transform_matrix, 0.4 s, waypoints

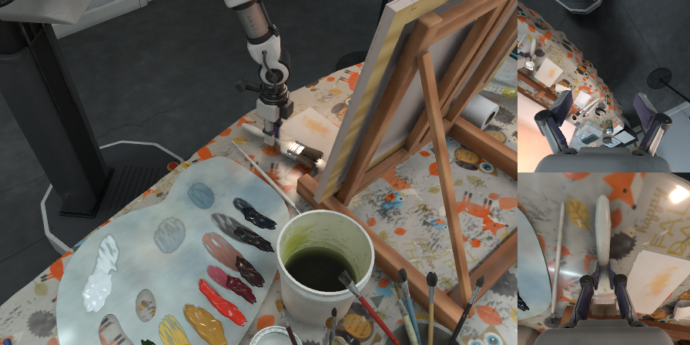R 584 -160 779, 0 0 -100, 46 89 0, 15. L 564 249 1175, 0 0 -100, 0 100 0, 96. Camera 644 -980 1607, -8 64 -76, 99 11 -1
right matrix: -0.890 0.456 -0.003 0.584 0.456 0.890 -0.002 -0.160 0.002 -0.003 -1.000 0.779; gripper: 0.015
left matrix: -1.000 0.000 -0.003 0.564 0.000 1.000 0.001 0.249 0.003 0.001 -1.000 1.175; gripper: 0.096

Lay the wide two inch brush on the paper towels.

right matrix: -0.890 0.455 -0.002 0.583 0.455 0.890 -0.002 -0.161 0.001 -0.003 -1.000 0.803; gripper: 0.000
left matrix: -1.000 0.000 -0.001 0.563 0.000 1.000 0.001 0.249 0.001 0.001 -1.000 1.175
